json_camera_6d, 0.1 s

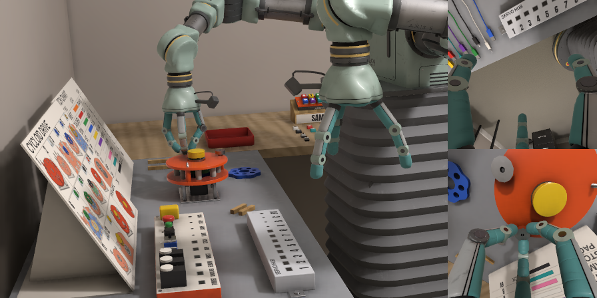R -95 -3 1710, 6 97 23, -87 16 -46, 18, tips 0 -17 145, 16 6 145, -13 10 145. L 199 15 1112, 6 97 24, -21 -22 95, 142, tips 0 82 147, 71 -41 147, -71 -41 147. Base. Camera 494, -6 -97 -23
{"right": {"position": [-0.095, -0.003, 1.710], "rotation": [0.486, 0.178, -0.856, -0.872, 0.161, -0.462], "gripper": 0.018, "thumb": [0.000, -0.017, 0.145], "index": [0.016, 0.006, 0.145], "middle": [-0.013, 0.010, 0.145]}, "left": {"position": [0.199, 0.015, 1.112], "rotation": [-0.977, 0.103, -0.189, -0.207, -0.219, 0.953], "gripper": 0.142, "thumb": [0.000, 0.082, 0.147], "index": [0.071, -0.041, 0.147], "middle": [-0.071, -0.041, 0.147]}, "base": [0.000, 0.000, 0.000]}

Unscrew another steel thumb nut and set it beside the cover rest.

{"right": {"position": [-0.096, -0.008, 1.709], "rotation": [0.435, 0.187, -0.881, -0.898, 0.151, -0.412], "gripper": 0.005, "thumb": [0.000, -0.019, 0.145], "index": [0.016, 0.005, 0.145], "middle": [-0.013, 0.011, 0.145]}, "left": {"position": [0.199, 0.015, 1.112], "rotation": [-0.977, 0.104, -0.188, -0.207, -0.218, 0.954], "gripper": 0.142, "thumb": [0.000, 0.082, 0.147], "index": [0.071, -0.041, 0.147], "middle": [-0.071, -0.041, 0.147]}, "base": [0.000, 0.000, 0.000]}
